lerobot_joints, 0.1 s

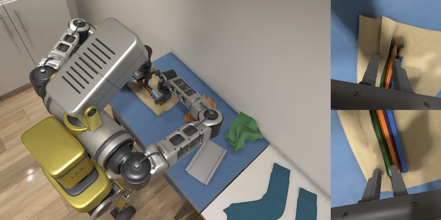R joints 89 14 -104 89 -87 68 -8, 433 16 835, -2 14 -99, 99 -14 -4, 20. L joints 85 37 -99 96 -92 78 141, 448 141 835, -4 -5 -100, 99 -14 -3, 26. Torso joints 371. Base. Camera -84 -361 1789, 45 28 -85, 67 -73 11
{"right_j1.pos": 88.9, "right_j2.pos": 14.4, "right_j3.pos": -104.1, "right_j4.pos": 88.6, "right_j5.pos": -87.2, "right_j6.pos": 68.1, "right_j7.pos": -8.4, "right_grip.pos": 18, "left_j1.pos": 85.2, "left_j2.pos": 37.1, "left_j3.pos": -98.7, "left_j4.pos": 96.4, "left_j5.pos": -91.6, "left_j6.pos": 77.6, "left_j7.pos": 141.3, "left_grip.pos": 23, "t1.pos": 370.6, "forward.pos": 0.0, "left.pos": 0.0, "turn_left.pos": 0.0}

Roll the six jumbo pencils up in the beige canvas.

{"right_j1.pos": 88.3, "right_j2.pos": 14.2, "right_j3.pos": -104.5, "right_j4.pos": 88.4, "right_j5.pos": -87.9, "right_j6.pos": 67.5, "right_j7.pos": -8.4, "right_grip.pos": 18, "left_j1.pos": 84.6, "left_j2.pos": 37.1, "left_j3.pos": -99.0, "left_j4.pos": 96.1, "left_j5.pos": -92.1, "left_j6.pos": 77.0, "left_j7.pos": 141.2, "left_grip.pos": 23, "t1.pos": 370.6, "forward.pos": 0.1, "left.pos": 0.0, "turn_left.pos": 0.0}
